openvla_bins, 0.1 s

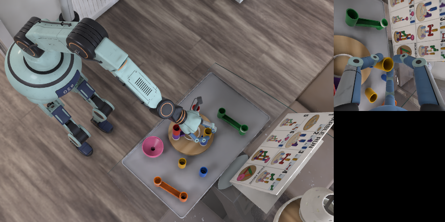R 167 81 1434, 74 38 56, 18 69 -70, 28, tips 0 -24 146, 15 9 144, -20 14 146. Camera 2277, 1 -39 -92

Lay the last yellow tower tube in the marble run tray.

141 130 133 128 127 126 24 128 128 128 128 128 128 127 127 128
